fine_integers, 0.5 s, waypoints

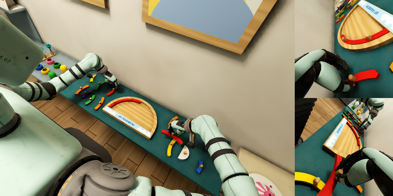R 431 -284 80, -1 -2 -100, 19 98 -2, 3, tips 13 31 104, 20 49 105, 5 44 105. L 524 190 45, 0 0 -100, -34 94 0, 26, tips 12 -20 104, 20 -59 105, 5 -59 106. Base. Camera 70 -300 707, 58 29 -76, 53 -85 8
43085,-28390,8025,-3058,-31134,291,303,1254,3090,10385,2023,4915,10545,502,4391,10458,52372,18962,4488,5412,-30944,74,2649,1210,-1985,10440,2010,-5894,10509,543,-5895,10551,0,0,0

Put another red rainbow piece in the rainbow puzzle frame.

45267,-17644,7877,-14843,-27642,122,0,1381,3779,10171,1923,4315,10345,602,4388,10458,52392,18937,4490,5413,-30948,54,2651,1222,-1971,10442,2002,-5964,10517,541,-5888,10554,0,17,0
